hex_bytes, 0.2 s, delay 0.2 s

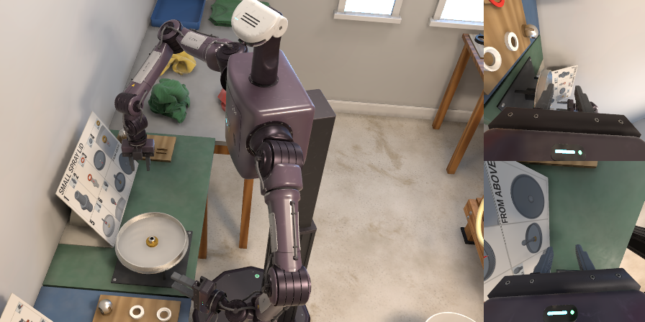R -303 1333 1333, 0 100 -1, 100 0 7, 44. L -126 1315 841, -89 0 46, 0 -100 0, 41. Base. Camera 1476, 4 69 72, 100 -5 0

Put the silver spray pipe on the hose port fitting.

A168027E67F87F563799C800800800800800800A0C800800800
